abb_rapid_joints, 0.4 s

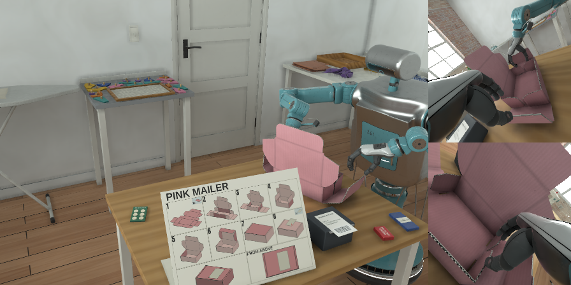R joints 100 34 -79 98 61 -70 43, 628 -94 82, 1 1 -100, 92 40 1, 53, tips 15 13 124, 21 81 126, 4 81 125. L joints 81 66 -51 116 94 -54 1, 546 202 150, 11 -29 -95, -68 67 -29, 40, tips 15 -19 124, 21 -74 125, 4 -74 125. Torso joints 148. Base. Camera 1643 997 801, -47 -78 -41, -86 51 1
T_ROB_R: MoveAbsJ [99.9,33.6,-78.5,97.8,60.9,-69.7,42.7], vmax, fine, tool0;
T_ROB_R: g_MoveTo 52.9;
T_ROB_R: Set_thumb [15.2,13.0,124.3];
T_ROB_R: Set_index [21.0,81.3,125.7];
T_ROB_R: Set_middle [4.3,80.5,124.5];
T_ROB_L: MoveAbsJ [81.0,66.3,-50.9,115.6,93.7,-54.2,1.3], vmax, fine, tool0;
T_ROB_L: g_MoveTo 39.7;
T_ROB_L: Set_thumb [15.0,-19.3,124.4];
T_ROB_L: Set_index [20.6,-73.8,125.5];
T_ROB_L: Set_middle [4.5,-74.2,125.2];
Set_torso [147.6];
Set_base [0.0,0.0,0.0];

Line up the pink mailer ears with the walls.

T_ROB_R: MoveAbsJ [99.4,33.7,-78.8,97.7,60.4,-69.2,42.8], vmax, fine, tool0;
T_ROB_R: g_MoveTo 57.8;
T_ROB_R: Set_thumb [15.2,11.0,124.3];
T_ROB_R: Set_index [21.0,83.0,125.4];
T_ROB_R: Set_middle [4.2,83.8,125.5];
T_ROB_L: MoveAbsJ [67.6,80.2,-49.5,117.3,102.5,-36.8,2.2], vmax, fine, tool0;
T_ROB_L: g_MoveTo 39.5;
T_ROB_L: Set_thumb [15.2,-19.3,124.4];
T_ROB_L: Set_index [20.6,-72.9,125.3];
